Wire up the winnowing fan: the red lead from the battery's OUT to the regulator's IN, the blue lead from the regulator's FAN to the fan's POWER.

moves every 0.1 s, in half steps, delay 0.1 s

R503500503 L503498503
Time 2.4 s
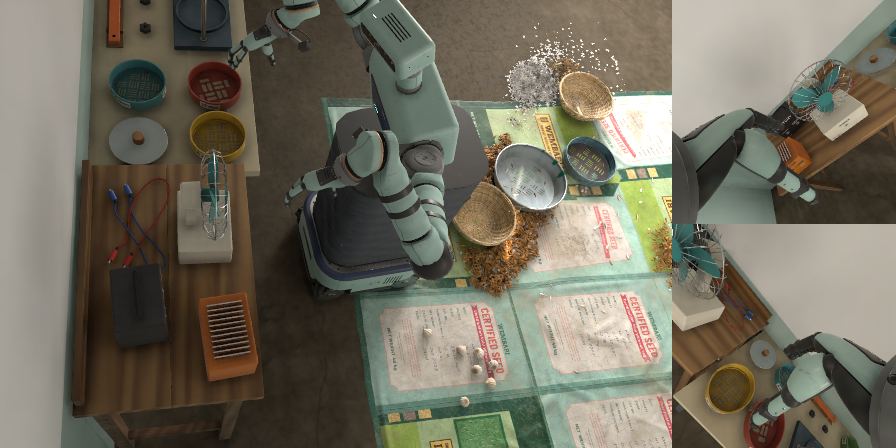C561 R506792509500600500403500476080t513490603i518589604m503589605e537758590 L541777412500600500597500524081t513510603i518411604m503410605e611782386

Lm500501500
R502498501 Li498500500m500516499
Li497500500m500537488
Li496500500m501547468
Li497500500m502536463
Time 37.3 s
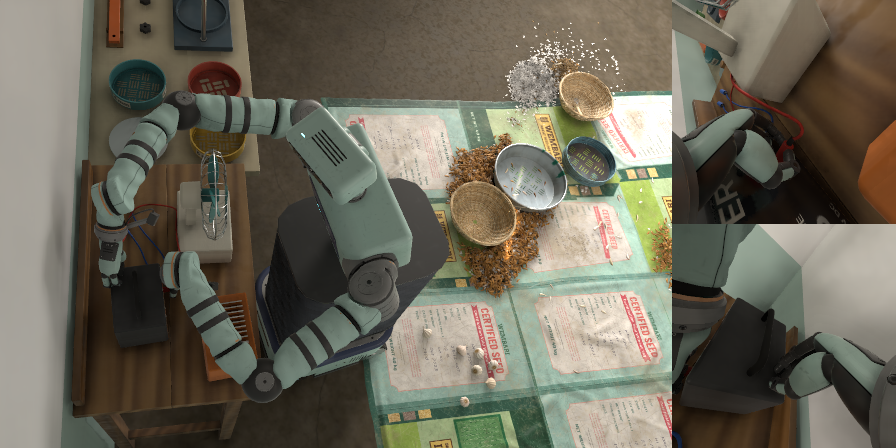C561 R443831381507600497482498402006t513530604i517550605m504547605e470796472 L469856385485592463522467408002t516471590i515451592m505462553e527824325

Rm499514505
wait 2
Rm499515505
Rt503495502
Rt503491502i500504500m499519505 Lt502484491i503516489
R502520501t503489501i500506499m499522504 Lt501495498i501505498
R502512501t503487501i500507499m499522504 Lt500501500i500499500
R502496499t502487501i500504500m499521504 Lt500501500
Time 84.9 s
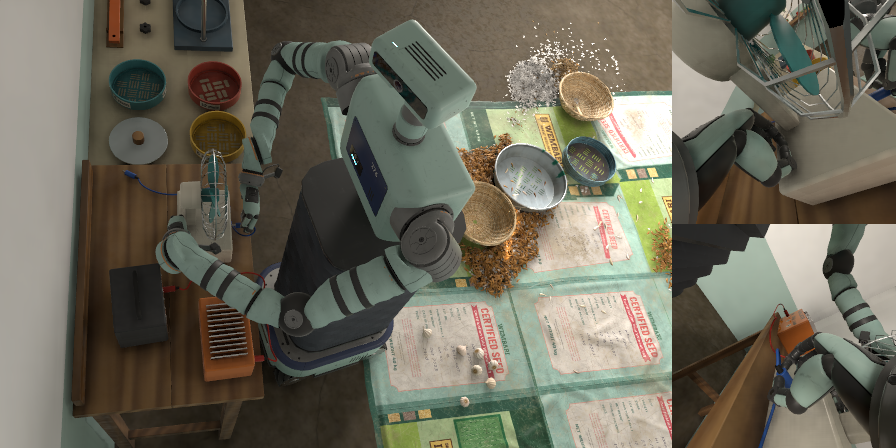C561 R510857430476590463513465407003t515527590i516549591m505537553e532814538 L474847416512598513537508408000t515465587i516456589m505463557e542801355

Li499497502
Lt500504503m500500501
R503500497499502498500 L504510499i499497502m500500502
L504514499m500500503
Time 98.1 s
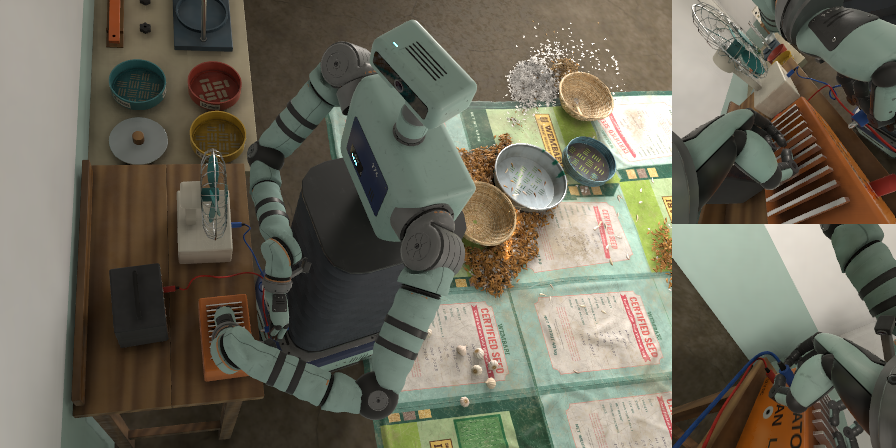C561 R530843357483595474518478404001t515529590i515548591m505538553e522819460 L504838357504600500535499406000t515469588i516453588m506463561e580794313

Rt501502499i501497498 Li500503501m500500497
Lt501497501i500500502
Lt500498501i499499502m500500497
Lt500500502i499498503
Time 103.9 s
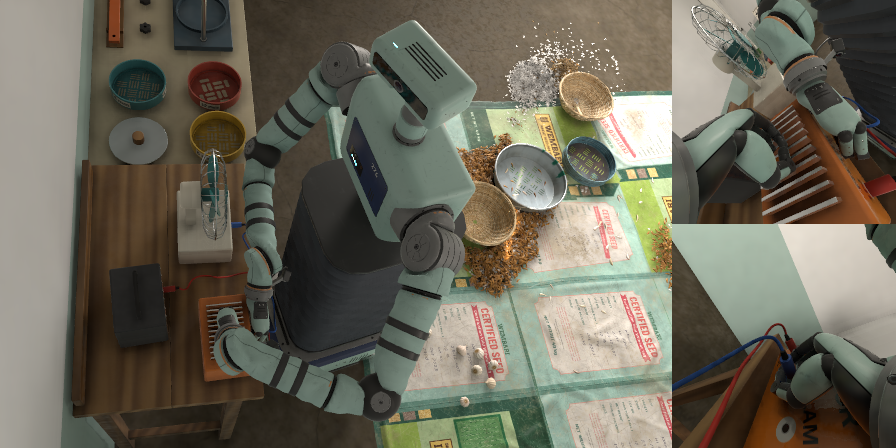C561 R520859359478594473521477405000t516534590i516542591m505538552e519820464 L505838357504600501535500406000t513466586i516456587m506463558e581795313

R501500498t502516489 L503520497
R502500499t501511493i502491493m500500502 L501520498
R502498499t499504497i500499498m500499506
Rt499495500i499507501m500497507 L501520498
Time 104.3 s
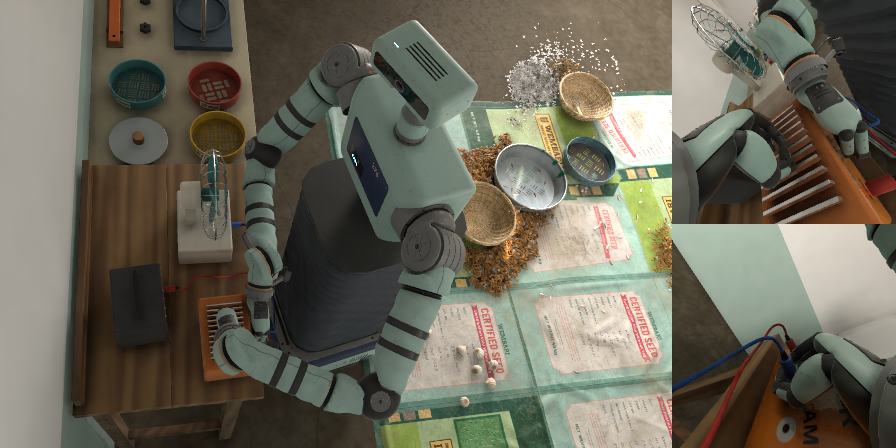C561 R520859359478594473521477405000t516534590i516542591m505538554e519820464 L505838357504600501535499406000t514466586i517456587m506463558e581795313

R501500498i499508501m500499508
R501502498t499495500m500500508
Ri500503499m500501507 Li499496504m500500499
Rt500499500i500501498m500502506
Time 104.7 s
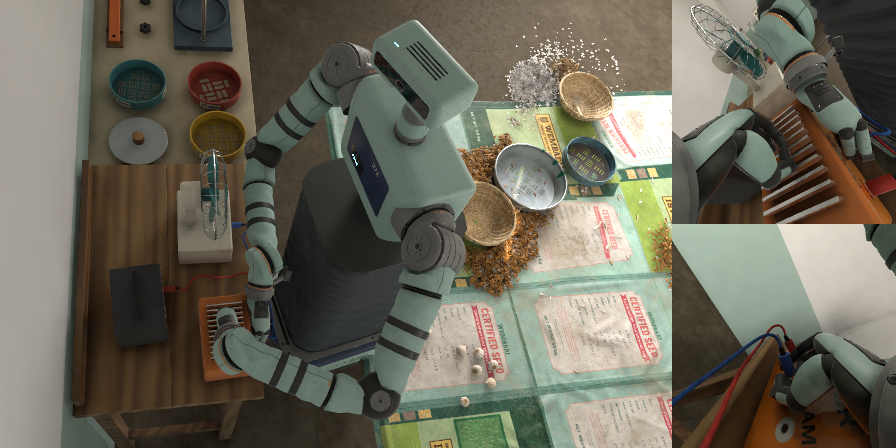C561 R520858359478594473520477405002t514529590i515552594m506536560e519820464 L505838357504600501535499406000t514467586i517456587m506463558e581795313

Rm499501506
Ri500498497m499501506
Li499497504m500500499
Rt500502499m500500499
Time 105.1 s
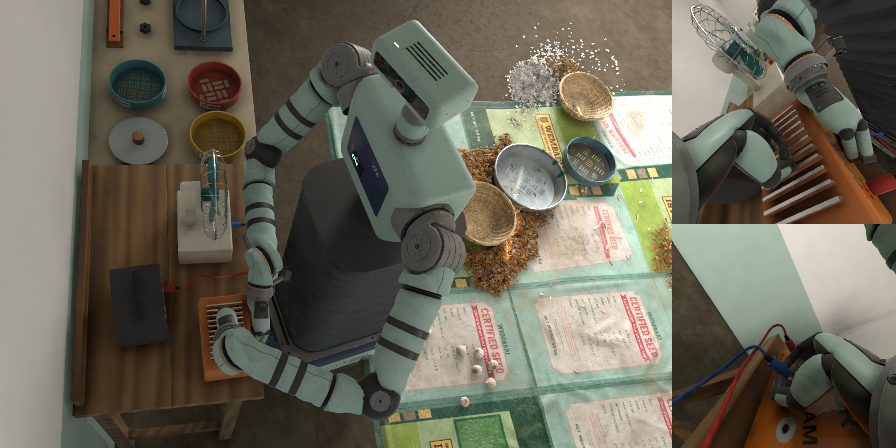C561 R520859359478594473520477405003t515528591i515552591m505537566e520820464 L505838357504600501535499406000t515467586i517456587m506463557e581795313

Rt501507497i501495498m500500497
Rt502511494i502491496
Rt501513493i502488494m500500497 Li499496504
Rt501508496i501493497m500500497 Lm500500501
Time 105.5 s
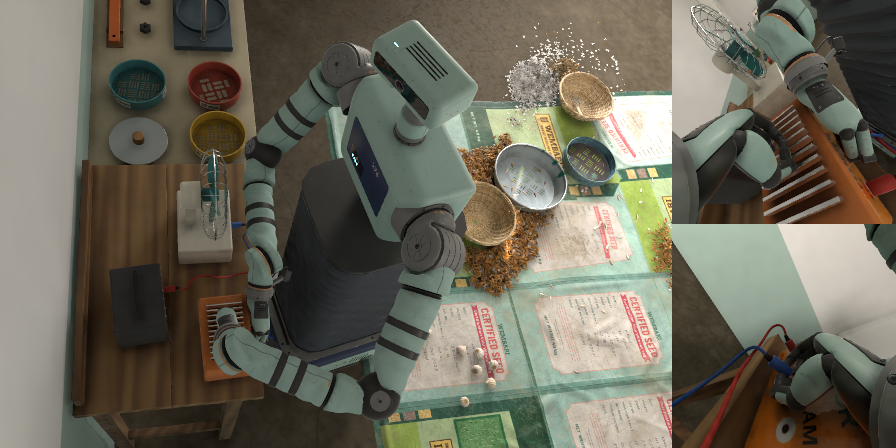C561 R520859359478594473520477405000t515531589i515550590m505537562e519820464 L505838357504600501535499406000t515467586i517456587m506463557e580795313

Ri501493497 Lt500502503
Rt501507497m500500497 Lm500500502
R503500497t501504499i501496499 Li498495504
R510500499t500503499i500497499m500500497 Lt500503504
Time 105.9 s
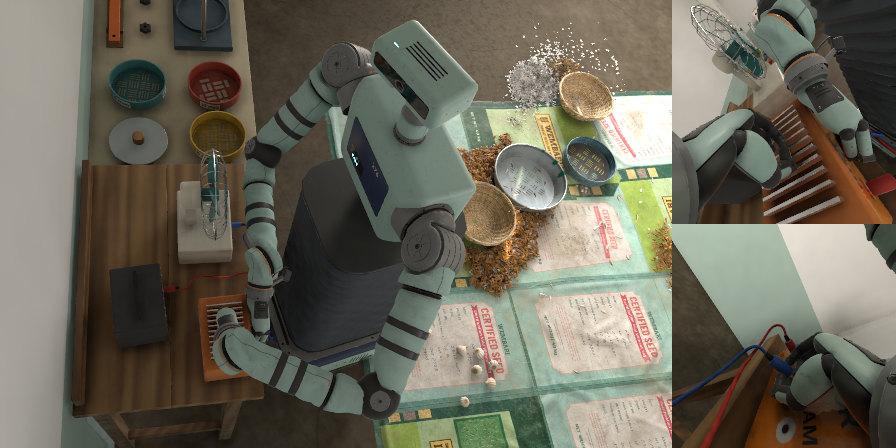C561 R521859359478594473520477405000t515531590i515550591m505537559e520820464 L505838357504600501535499406000t514467586i517456587m506463558e580795313

R518498503t500502499m500500497
R524492518501496498500t500502499i500498499 Li499495504
R525486537503494495500t500502499m500500498
R517484562504494493500 Lt501502503i499496504
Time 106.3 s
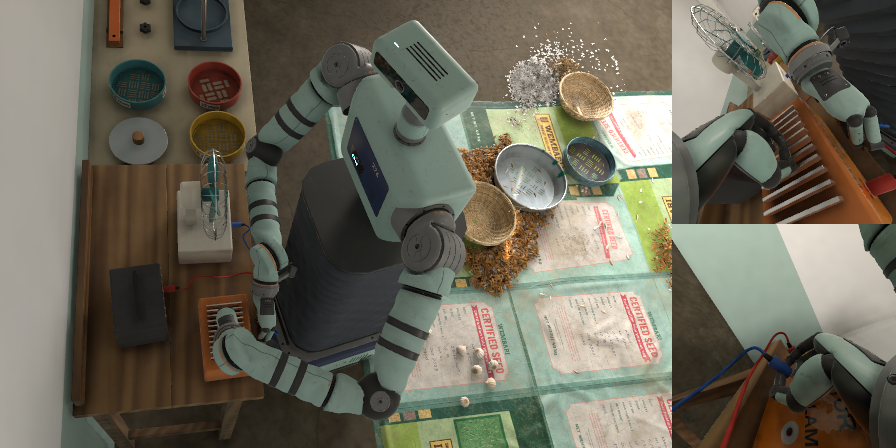C561 R525857363480594473522477405001t515530590i515551592m505537556e520822469 L505838357504600501535499406000t514467586i517456587m506463559e580795313

R508484581504492491500
R502484589504490491500t500503499i501496498m500500499 Lm500500499
R499482592506492490500t500504499m500501498
R497484592506492492500t501505498i501495497
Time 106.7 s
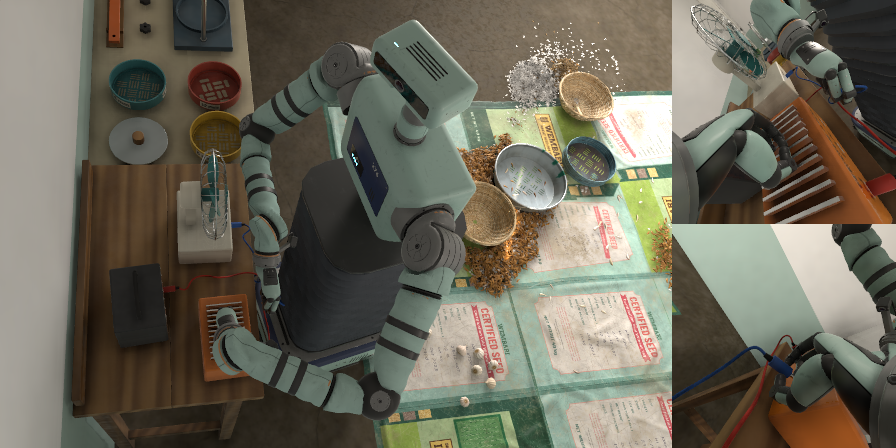C561 R526852383488596474526478406001t514530590i515551591m505537554e513821486 L505838357504600501535499406000t515467586i517456587m506463558e581795313

R497486592506492492500i501494497
R499484592508494492500t501505498e478468593
R499484592508496492500t501506497e485464594
R497488592506496492500m500500499
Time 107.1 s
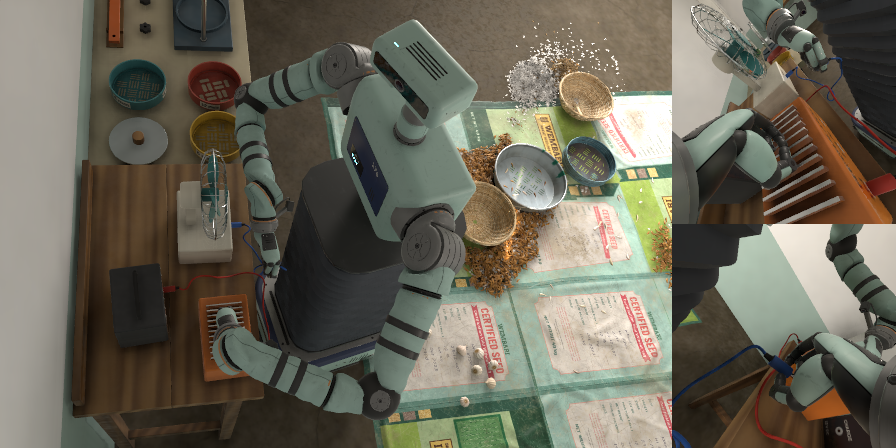C561 R526849404494597478529480406001t515530590i515550591m505538553e510815506 L505838357504600501535499406000t515467586i517456587m506463558e581795313

R492490590507498494500
R489494586509498493500t500506498
R490494582509500493500
R488494582509502495500
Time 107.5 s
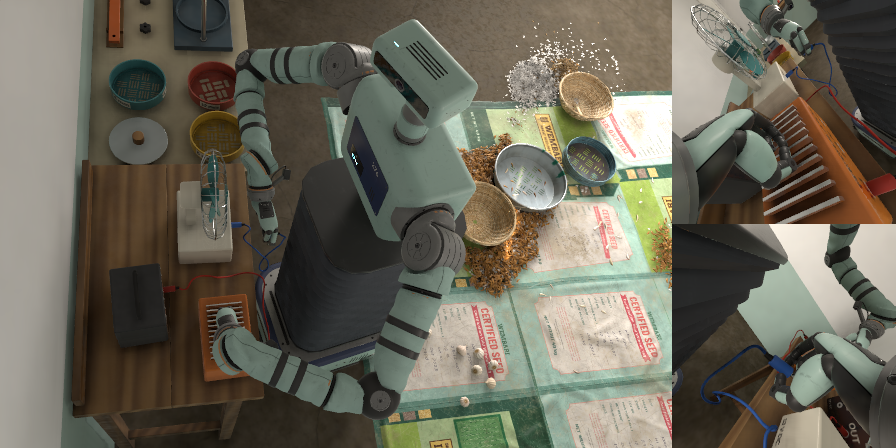C561 R524847422498598481529483406000t515531590i515550591m505538553e509807520 L505838357504600501535499406000t515467586i517456587m506463558e581795313

R484498585509502495500
R478498585507504496500t501504498i501496498
R471496583508506498500i501496499
R461496582510508497500t501503499i501497499
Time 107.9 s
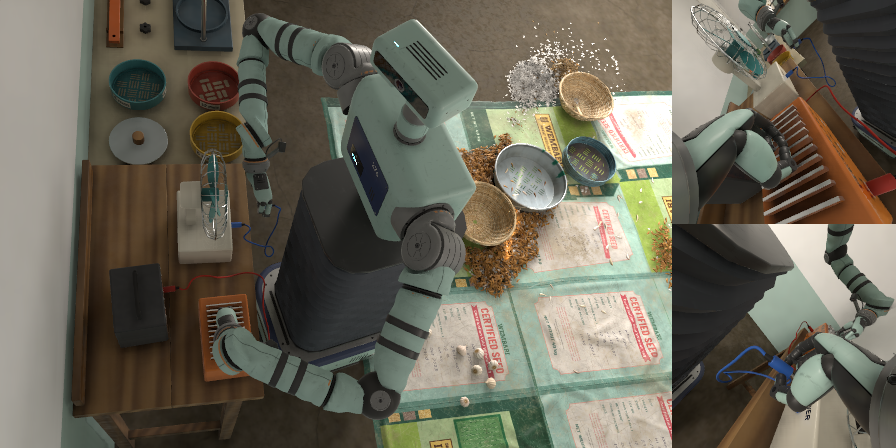C561 R519846444500599487525488404001t515531590i516550591m505538552e513789541 L505838357504600501535499406000t515467586i517456587m506463558e581795313

R453498576510510497500i500497499
R446504567508512498500t500503499
R438510561508514500500t500501500i500499500m500500501
R429514551508514500500i500500501m500499503
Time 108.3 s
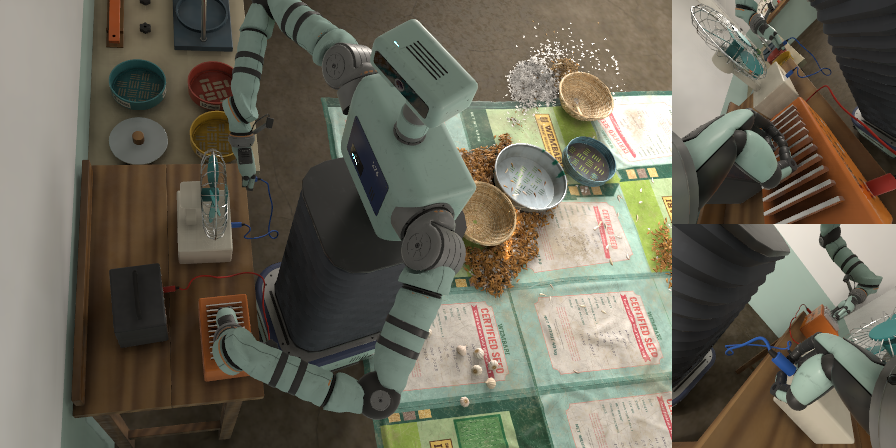C561 R506847461500600493516493402000t515533589i516548590m505538552e517774549 L505838357504600501535499406000t515467586i517456587m506463558e581795313

R422516541508514500500m500499504
R416518528506514500500m500499504
R414520514506514500500m500500503
R413522500504514499500m500500503
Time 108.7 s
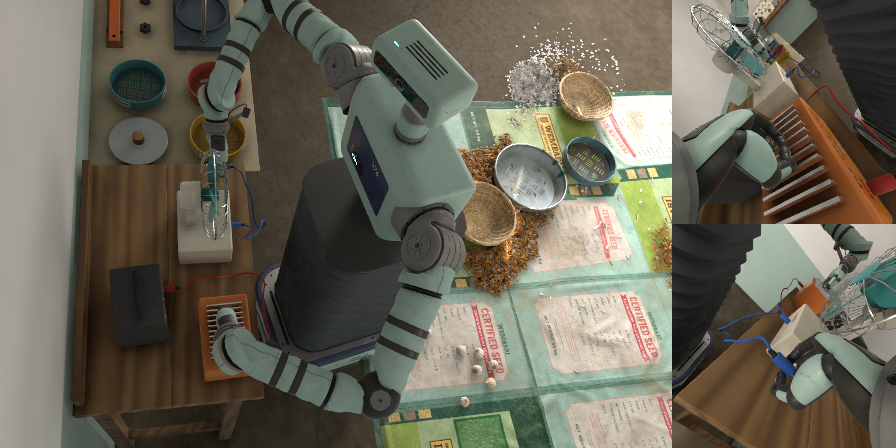C561 R489851468501600497507497400000t515533590i516548591m505537556e516773549 L505838357504600501535499406000t515467586i517456587m506463558e581795313

R414522489504514499500t500500501m500500503
R417528484504514501500m500500503
R419532479504512501500
R428534474502510501500t500497500i500501500m500500502
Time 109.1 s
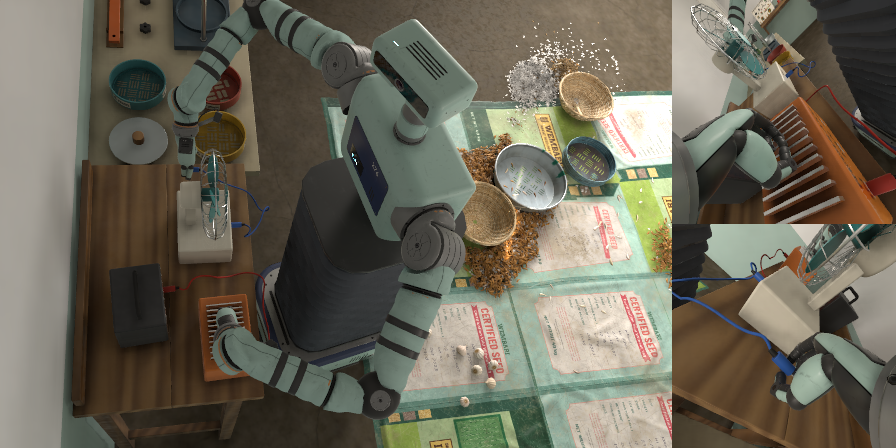C561 R468857466502600499496499400000t515533591i516549592m505536559e509783540 L505838357504600501535499406000t515467586i517456587m506463558e581795313

R443534474502508501500m500500502
R470530483
R493526491t500498500m500500502
R503496497500500500500m500500503 L501500498500500500500
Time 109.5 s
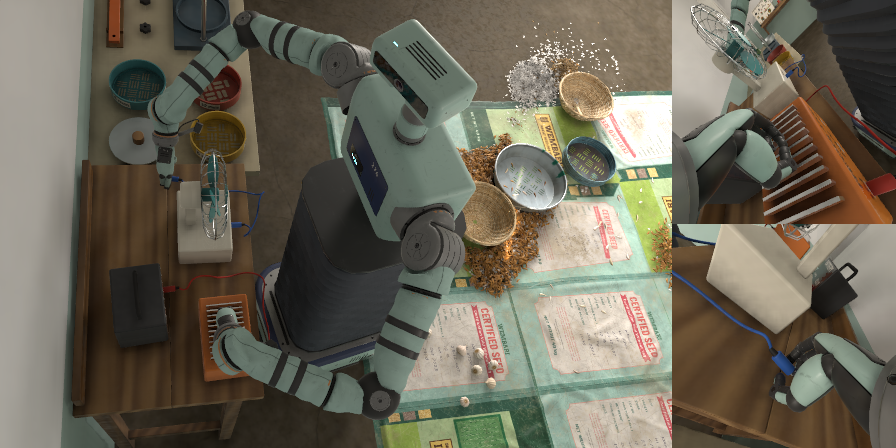C561 R459864463502600500492500400001t515530591i515550592m505536560e505789533 L505838357504600501535499406000t515467586i517456587m506463558e581795313

R504484499
Rm500501503 Lt500501502
Rm500501503
Ri500498499
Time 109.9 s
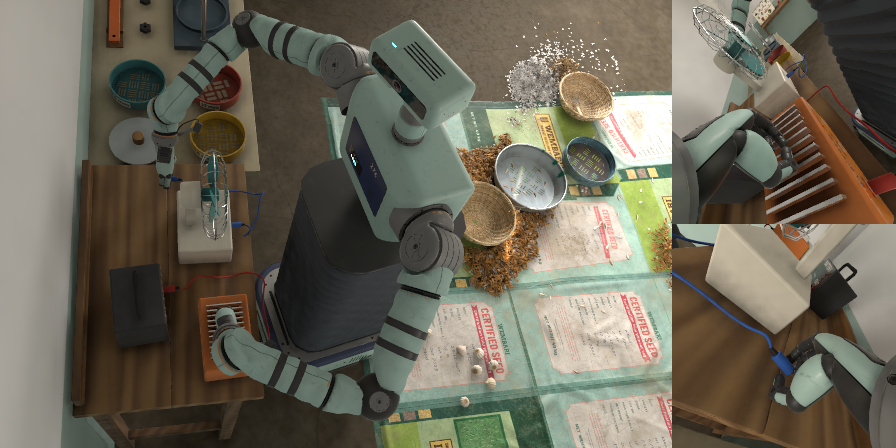C561 R459863463502600500492500400002t515529591i515551593m505536562e506788534 L504838357504600501535499406000t515467588i516454589m506463558e581794313

hold
Ri500498498m500501502 Lt499502502
hold
Ri500497498 Lm500500501
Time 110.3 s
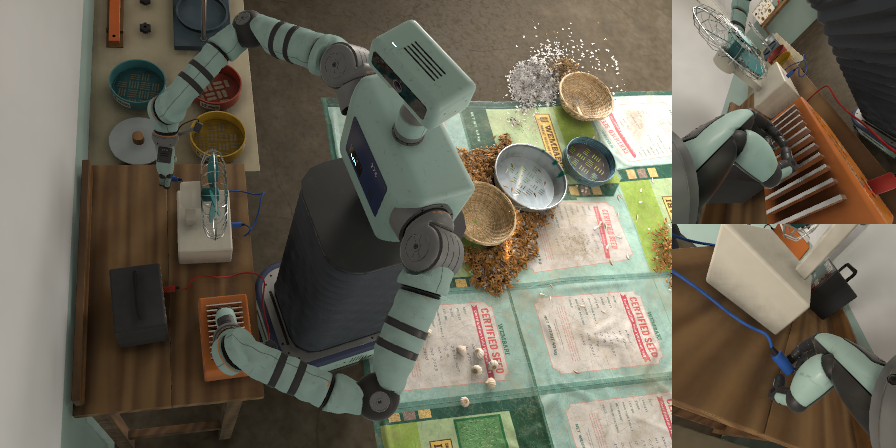C561 R459863463502600500492500400002t515529591i515551592m505536563e506788534 L504838357504600501535499406000t515467588i516454589m506463558e581794313

Li499497502
Ri500497498 Lm500500502
R504502499
R504506499
R504508499i500497498
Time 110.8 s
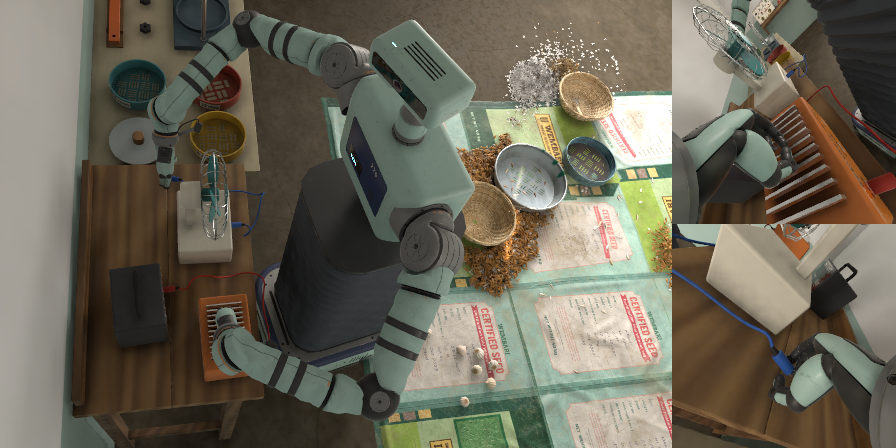C561 R459863463502600500492500400002t515529591i515551592m505536563e506789533 L504838357504600501535499406000t515467588i516454589m506464560e581794313

R504510499i500496497 Lt499503502m499500501
R504508499t499495500i499502497m500501501
R504504499
Rt500496500i499503498 Lm500500501
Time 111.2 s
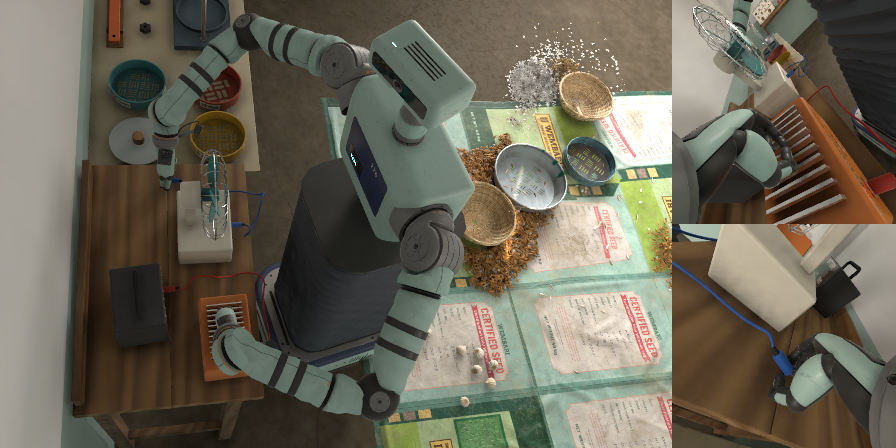C561 R460865463503600500492500400005t515527591i515552591m505537563e506790533 L504838357504600501535499406000t515467588i516454589m505464560e581794313

Ri499502500 Lt500503502
Rt500494500i499507502m500499499
hold
Rt499495500i499505501
